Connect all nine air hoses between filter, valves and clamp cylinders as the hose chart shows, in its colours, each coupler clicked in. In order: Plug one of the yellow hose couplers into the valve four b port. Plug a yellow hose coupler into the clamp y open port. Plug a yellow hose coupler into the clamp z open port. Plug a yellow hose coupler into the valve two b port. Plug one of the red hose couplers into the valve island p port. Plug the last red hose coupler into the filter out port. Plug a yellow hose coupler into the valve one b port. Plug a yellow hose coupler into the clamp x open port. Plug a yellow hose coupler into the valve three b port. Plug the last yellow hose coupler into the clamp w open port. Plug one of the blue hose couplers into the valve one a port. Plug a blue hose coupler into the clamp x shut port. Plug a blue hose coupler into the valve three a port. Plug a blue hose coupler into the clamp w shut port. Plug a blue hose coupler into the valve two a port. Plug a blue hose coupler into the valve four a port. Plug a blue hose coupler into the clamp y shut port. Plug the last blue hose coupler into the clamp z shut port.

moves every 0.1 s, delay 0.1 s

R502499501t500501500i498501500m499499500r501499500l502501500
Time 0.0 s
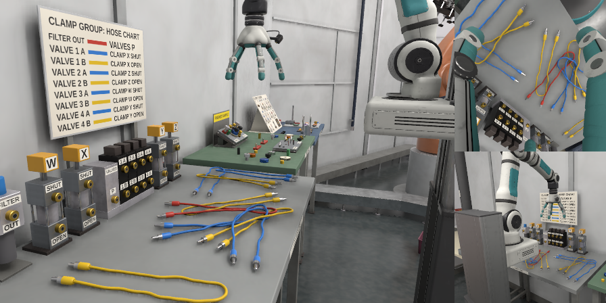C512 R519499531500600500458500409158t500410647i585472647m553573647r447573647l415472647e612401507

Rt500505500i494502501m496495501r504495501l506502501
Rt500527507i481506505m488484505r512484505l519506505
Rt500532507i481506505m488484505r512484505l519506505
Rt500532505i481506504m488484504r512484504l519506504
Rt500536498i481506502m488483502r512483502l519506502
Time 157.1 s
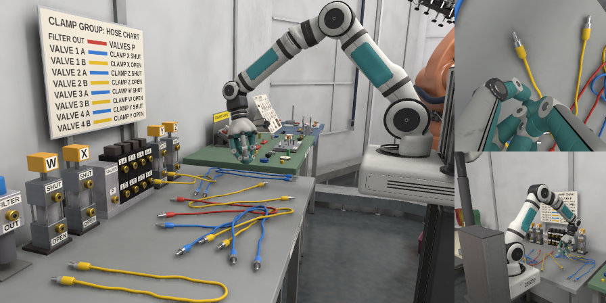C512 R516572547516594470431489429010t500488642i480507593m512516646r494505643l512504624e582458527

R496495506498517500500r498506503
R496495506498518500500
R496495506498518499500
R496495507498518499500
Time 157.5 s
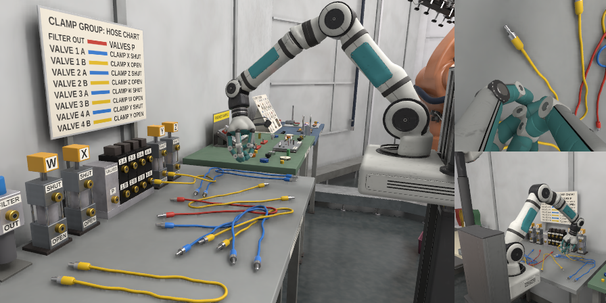C512 R514570550507593464414488450011t500492640i480507593m512516646r492511647l512504624e584458529

R496496506498518499500t500499501
R495496506499518499500
R494498504500517500500t500499501
R493499503501517500500t500499501
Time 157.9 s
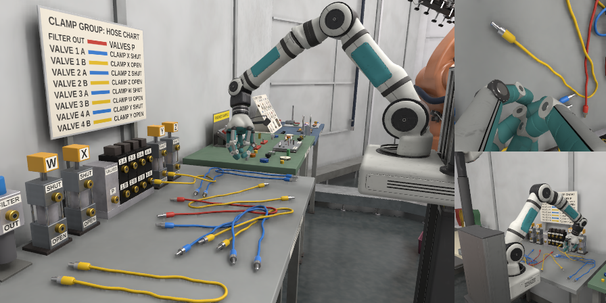C512 R511569553499592462404489476012t500492641i480507593m512516646r492511647l512504624e585457530

R492501501502518499500t500499502
R492502501503518499500t500498502
R492501500503518499500t500498502
R492500500503518499500t500498502
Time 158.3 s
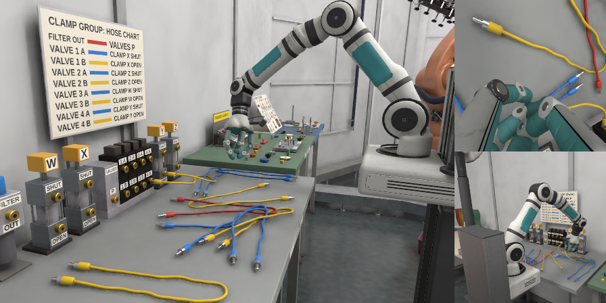C512 R506570553490594466400490503013t500490643i480507593m512516646r492511647l512504624e586456529

R492500501502518500500
R493501502502518500500t500499501
R493500502502518500500
R492499501501518501500
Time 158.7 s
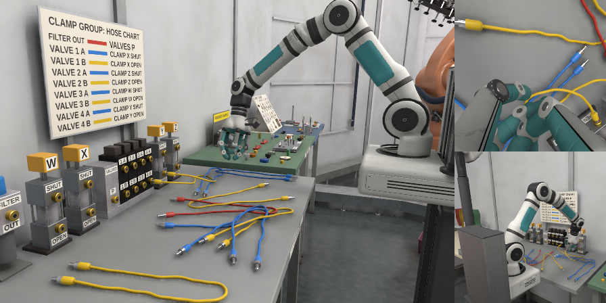C512 R502571554483595473405491530014t500488645i480507593m512516646r492511647l512504624e587455527

R493499501501518501500
R494499501501518501500
R493498501500518502500
R493498502499518502500
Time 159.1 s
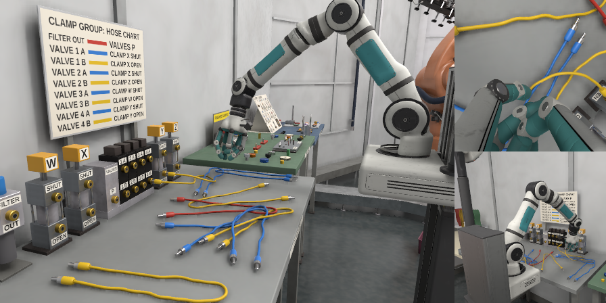C512 R498571555475595480417489555014t500488645i480507593m512516646r492511647l512504624e588454525

R494498502499518502500
R494497502499518503500
R493496502499518503500
R494497502499518503500
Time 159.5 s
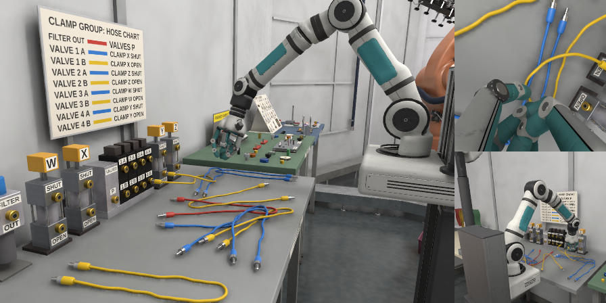C512 R495570556467593487436488576014t500488645i480507593m512516646r492511647l512504624e589453524

R493498502499518503500
R492499503499517502500
R490501504499516500500
R488504505499516499500
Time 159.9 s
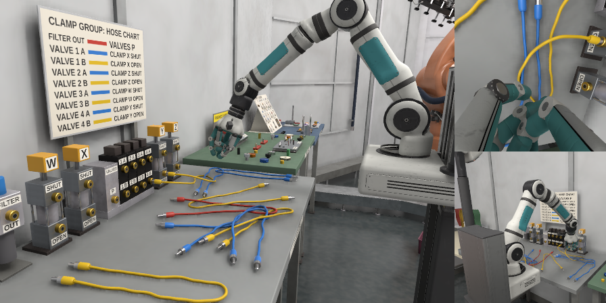C512 R491570557462592495459488590014t500488645i480507593m512516646r492511647l512504624e588453523

R486506505500516499500
R485507505500516499500
R483506504500516499500
R483506504501516500500
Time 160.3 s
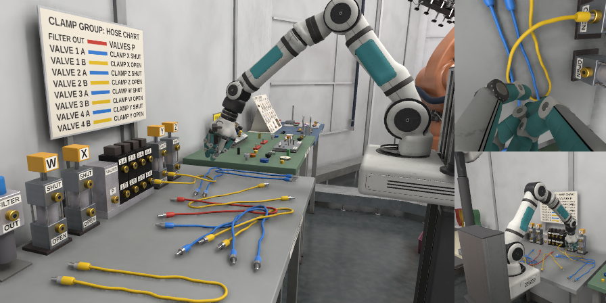C512 R484573559464593503482489598014t500488645i480507593m512516646r492511647l512504624e582457523

R483506504501516501500
R482506503501515502500
R482506502501514502500
R482505502501512502500
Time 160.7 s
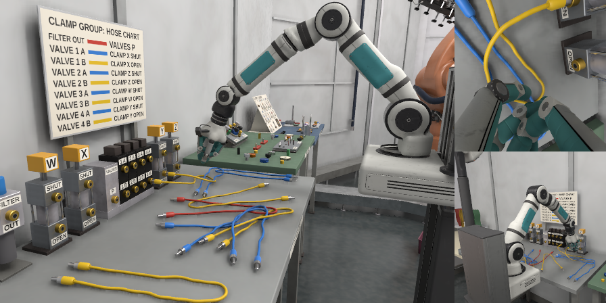C512 R475576561465593513505488599014t500488645i480507593m512516646r492511647l512504624e576461522

R483504503500509502500
R486504504500505502500
R489504504
R491503503
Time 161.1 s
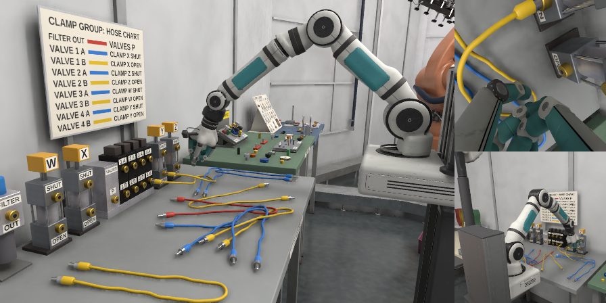C512 R468578562464592517516488598014t500488645i480507593m512516646r492511647l512504624e571466523

R494502503
R497500502
hold
hold
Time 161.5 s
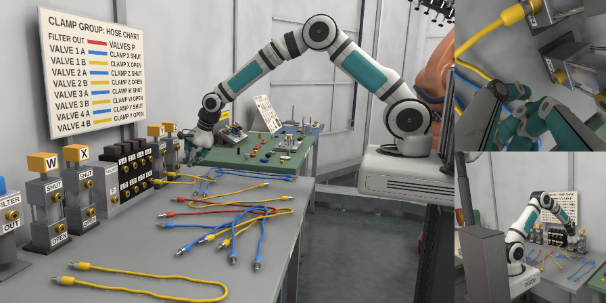C512 R465579563464592517516488598014t500488645i480507593m512516646r492511647l512504624e569467523

hold
Rt500494500r495507500
hold
hold
hold
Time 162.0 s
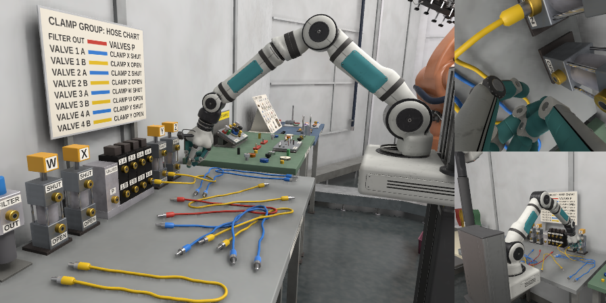C512 R465579563464592517516488598023t500483645i480507593m512516646r488517646l512504624e569467523

hold
hold
Rt500499500
Rt500498501
hold
Rt500498501
Rt500499501
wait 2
R502498500
R504497500
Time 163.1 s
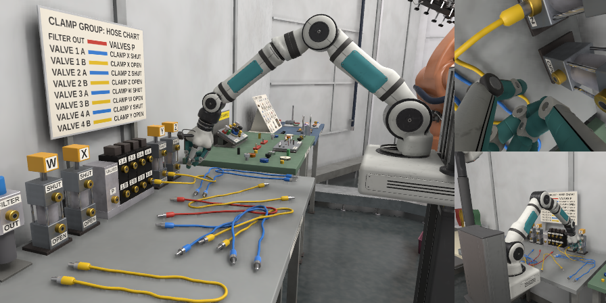C512 R465579563464592517516488598026t500480647i480507593m512516646r487518647l512504624e569467523

R508495499
R511493497
R515491495
R519492494501499500500
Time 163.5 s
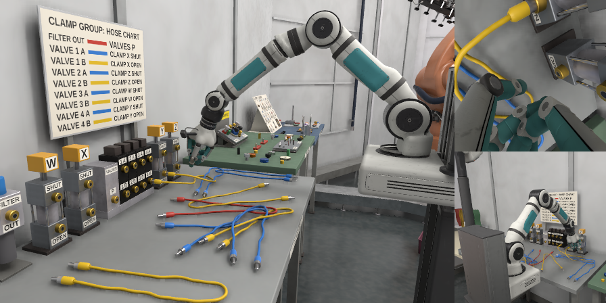C512 R468577562464592518516488598026t500480647i480507593m512516646r487518647l512504624e571465523

R519493494502496498500
R517496494502493497500
R514498494503489495500
R511499495504486494500
